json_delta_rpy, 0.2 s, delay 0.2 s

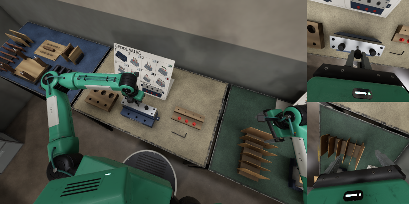R 501 -517 233, 0 0 -100, 92 39 0, 110. L 477 131 193, 0 0 -100, -9 -100 0, 23. Base. Camera 209 -113 942, 36 18 -92, 31 -95 -7

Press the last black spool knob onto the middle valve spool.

{"left": {"position": {"x": -0.4, "y": 0.3, "z": -2.9}, "grip": 0.00}}
